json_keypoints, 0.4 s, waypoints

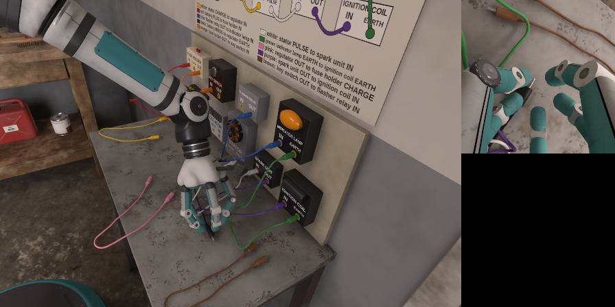R 503 -396 50, -18 -50 -85, -80 58 -16, 35, tips 0 -25 146, 24 -8 147, 15 21 147, -15 21 146, -24 -8 147. Base. Camera 216 -711 553, 59 55 -59, 71 -70 5
{"arm": {"points": [525.5, -336.1, 152.3, 525.3, -411.4, 55.0, 481.6, -379.9, 46.0], "thumb": [0.0, -25.3, 146.5], "index": [24.1, -7.8, 146.5], "middle": [14.6, 20.5, 146.6], "ring": [-14.9, 20.7, 146.5], "little": [-23.9, -7.7, 147.0]}, "base": [0.0, 0.0, 0.000]}

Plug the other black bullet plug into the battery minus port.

{"arm": {"points": [526.9, -340.0, 124.0, 525.9, -413.6, 25.3, 482.7, -381.3, 16.8], "thumb": [0.0, -24.9, 146.5], "index": [23.4, -7.4, 146.5], "middle": [14.1, 20.1, 146.5], "ring": [-14.6, 20.8, 146.5], "little": [-24.0, -7.7, 147.0]}, "base": [-0.1, 0.0, 0.000]}
